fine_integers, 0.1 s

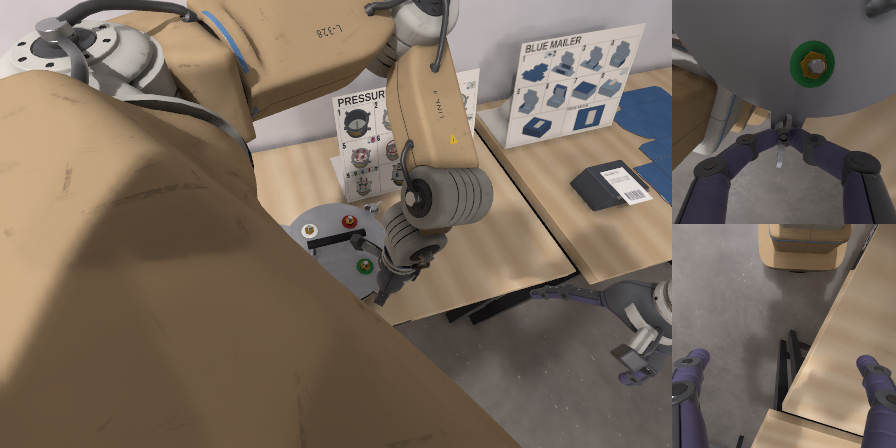R 399 -94 278, 0 0 -100, 0 100 0, 126, tips 0 -74 146, 0 74 147. L 240 145 171, 0 0 -100, 90 44 0, 7, tips 0 11 144, 0 -12 145. Base. Head 55 60. Camera 54 55 738, 28 41 -87, 82 -57 0
39870,-9411,27776,1,-31400,16,12610,0,-7439,14612,0,7364,14674,23976,14509,17131,16693,26603,-43,656,0,1134,14410,0,-1183,14533,0,0,0,9592,10457

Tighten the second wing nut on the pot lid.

39842,-9431,27774,1,-31411,27,12610,0,-7436,14613,0,7360,14675,23927,14468,17033,20994,23364,30,0,0,305,14055,0,497,13763,8,0,-1,9589,10457
